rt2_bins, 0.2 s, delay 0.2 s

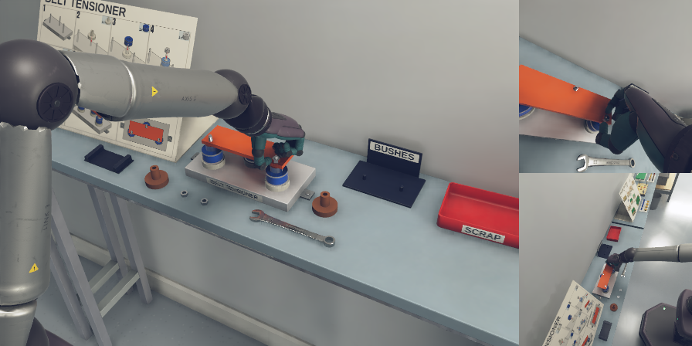R 620 -71 956, -2 0 -100, 96 -27 -2, 9, tips 18 29 106, 18 64 108, 6 43 74, -10 40 63, -22 40 57. Base. Camera -100 -523 1641, 64 43 -64, 52 -85 -6

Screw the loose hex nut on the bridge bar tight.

0 128 128 129 130 127 203 230 128 128 128 128 128 128 128 128 128 128 128 128 128 128 128 128 128 128
